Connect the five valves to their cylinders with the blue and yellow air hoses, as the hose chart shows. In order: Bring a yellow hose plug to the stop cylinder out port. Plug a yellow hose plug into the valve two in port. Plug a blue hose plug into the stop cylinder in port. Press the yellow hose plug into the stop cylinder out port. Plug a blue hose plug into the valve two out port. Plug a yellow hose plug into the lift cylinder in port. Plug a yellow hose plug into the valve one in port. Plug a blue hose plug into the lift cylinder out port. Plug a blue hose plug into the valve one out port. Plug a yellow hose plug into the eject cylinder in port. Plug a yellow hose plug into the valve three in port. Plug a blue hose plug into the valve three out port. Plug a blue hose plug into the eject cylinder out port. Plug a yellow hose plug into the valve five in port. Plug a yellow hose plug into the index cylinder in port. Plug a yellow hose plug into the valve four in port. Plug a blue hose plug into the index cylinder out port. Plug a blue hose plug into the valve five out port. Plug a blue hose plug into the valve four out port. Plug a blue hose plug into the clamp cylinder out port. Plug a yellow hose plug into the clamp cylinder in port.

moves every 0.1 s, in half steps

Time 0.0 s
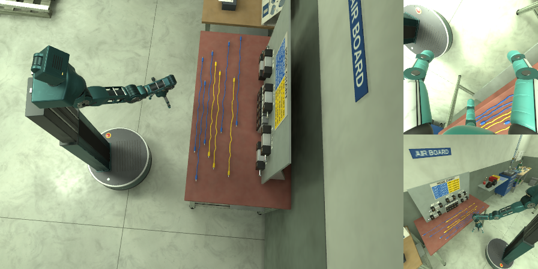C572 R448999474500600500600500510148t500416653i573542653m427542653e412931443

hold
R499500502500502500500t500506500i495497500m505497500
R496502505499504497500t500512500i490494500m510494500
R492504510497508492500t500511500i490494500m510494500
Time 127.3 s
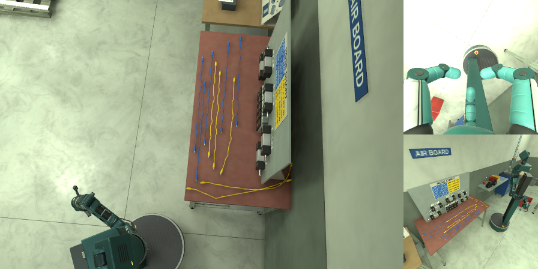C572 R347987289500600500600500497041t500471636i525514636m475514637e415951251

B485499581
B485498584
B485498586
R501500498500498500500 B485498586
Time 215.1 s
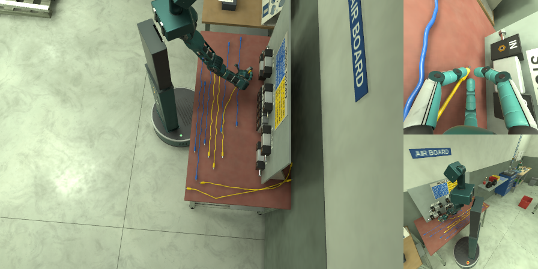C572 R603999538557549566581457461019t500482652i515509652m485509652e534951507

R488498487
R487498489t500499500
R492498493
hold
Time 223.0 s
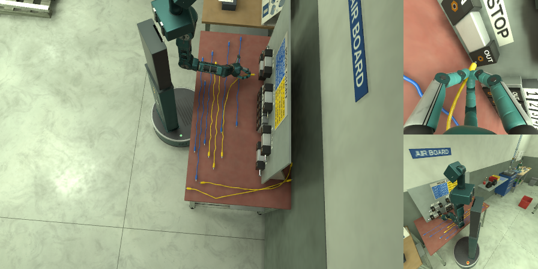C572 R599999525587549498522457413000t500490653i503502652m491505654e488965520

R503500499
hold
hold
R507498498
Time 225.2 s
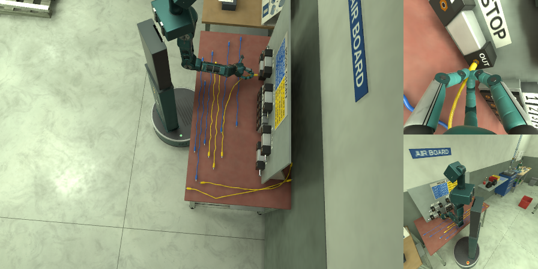C572 R604999524588548497520457412000t500489653i503502652m491505654e493965519

hold
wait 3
R504500500
R504498500
R504498500i494497496
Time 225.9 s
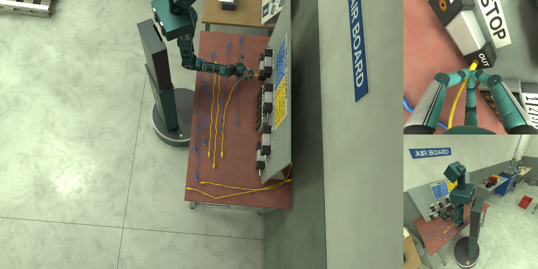C572 R605999524588548497520457412000t500490653i503502652m491505654e493965519

hold
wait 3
R504500500
R507500498
hold
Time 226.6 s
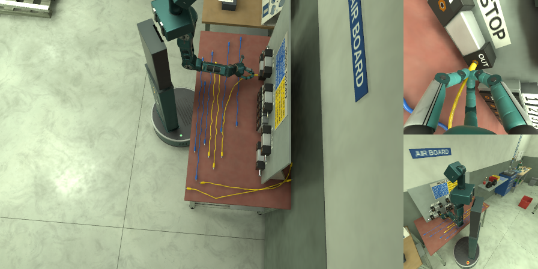C572 R605999524587548497521457412000t500490653i503502651m491505654e494965519

R506500500
hold
hold
hold
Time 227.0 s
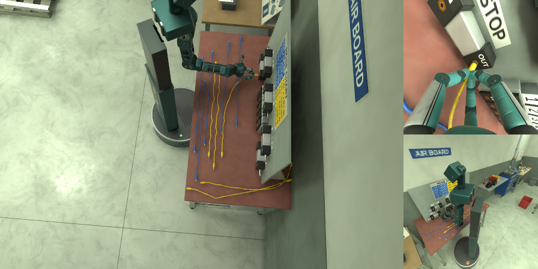C572 R605999524587548497521457412000t500490653i503501651m491505654e494965519

R507502498
R509500499
R509500499
hold
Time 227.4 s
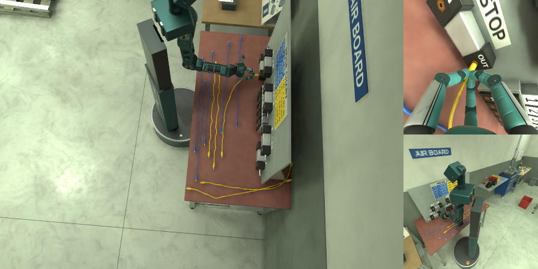C572 R606999524587548497521457412000t500490653i503501651m491505654e494965519

hold
hold
hold
hold
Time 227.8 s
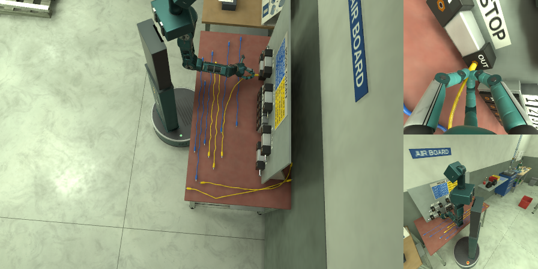C572 R606999524587548497521457412000t500490653i503501651m491505654e495965519

hold
hold
R506500500
R509500499
hold
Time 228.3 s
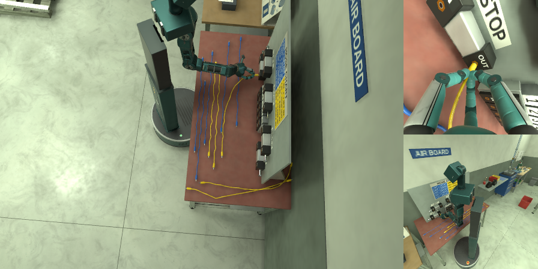C572 R606999524587548497521457412000t500490653i502501651m491505654e495965519

hold
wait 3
R511500500
hold
R512500498
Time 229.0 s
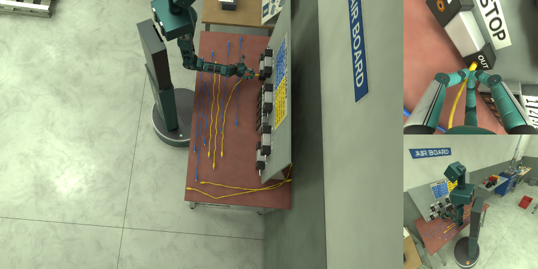C572 R606999524587549497521457412000t500490653i502501651m491505654e495965519

hold
hold
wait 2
R513498499
R515498500
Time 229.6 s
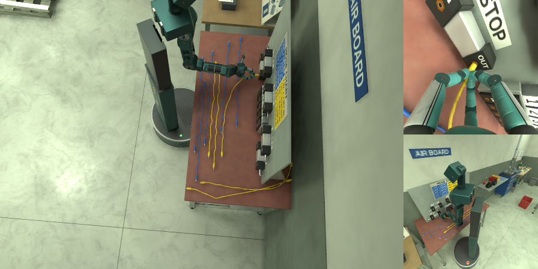C572 R606999524587549497521457412000t500490653i502501651m491505654e496965519

hold
R513500499
hold
hold
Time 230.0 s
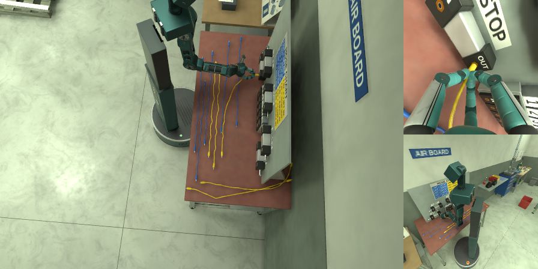C572 R607999524587549497521457412000t500490653i502501651m491505654e496965519

hold
R516500498
R519500497
hold
R516498498i496498498
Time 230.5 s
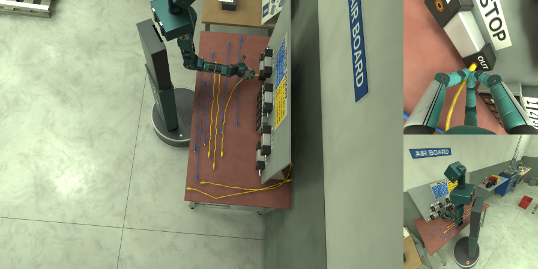C572 R607999524587549497521457412000t500490653i501501650m492505654e497965519

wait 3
R516498498
R519498497
hold
hold
